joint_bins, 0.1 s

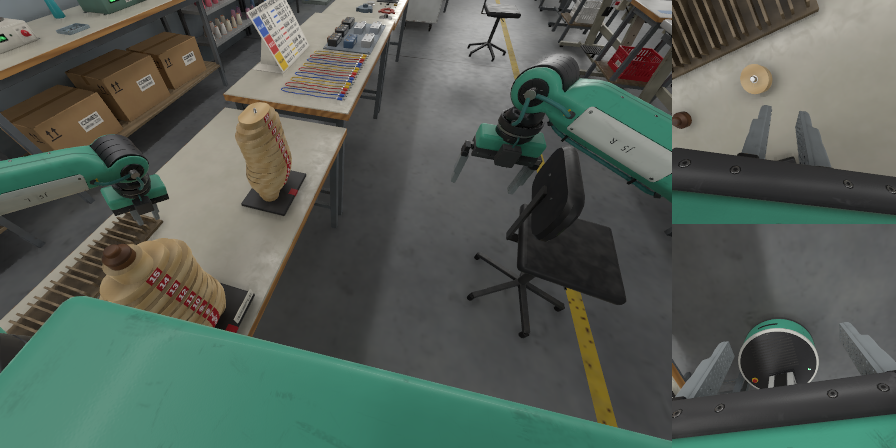R joints 82 41 -75 97 -94 100 -120, 611 -209 1054, 0 0 -100, -9 -100 0, 110. L joints 98 89 -115 113 -113 84 82, 430 583 932, -1 33 -95, 80 -56 -21, 26. Torso joints 675. Base. Camera 127 18 1457, 59 13 -80, 22 -98 0

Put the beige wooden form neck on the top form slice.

128 128 128 128 128 128 128 255 123 134 126 120 137 113 123 61 128 128 128 128
